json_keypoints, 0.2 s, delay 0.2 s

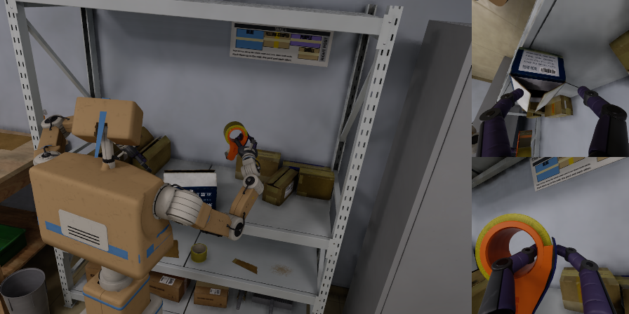R 665 -246 369, 86 44 27, 49 -84 -21, 19, tips 0 -23 146, 0 13 146. L 451 170 207, 44 -42 -80, 67 74 -2, 90, tips 0 54 146, 0 -53 147. Base. Camera -760 -724 976, 85 31 -43, 37 -92 7
{"right": {"points": [561.7, -298.6, 336.2, 655.0, -229.5, 372.6, 674.5, -262.8, 364.4], "thumb": [0.0, -23.0, 145.7], "index": [0.0, 13.1, 145.9]}, "left": {"points": [398.7, 219.7, 302.4, 488.2, 210.5, 205.8, 414.2, 128.8, 207.9], "thumb": [0.0, 53.8, 145.9], "index": [0.0, -53.0, 146.8]}, "base": [0.0, 0.0, 0.000]}

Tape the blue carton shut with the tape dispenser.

{"right": {"points": [560.9, -298.5, 326.3, 657.8, -235.8, 361.6, 670.0, -256.8, 356.3], "thumb": [0.0, 4.4, 134.4], "index": [0.0, -25.6, 120.0]}, "left": {"points": [398.2, 218.9, 290.8, 487.9, 210.0, 194.3, 413.9, 128.0, 196.3], "thumb": [0.0, 53.9, 146.2], "index": [0.0, -52.5, 146.8]}, "base": [0.0, 0.0, 0.001]}
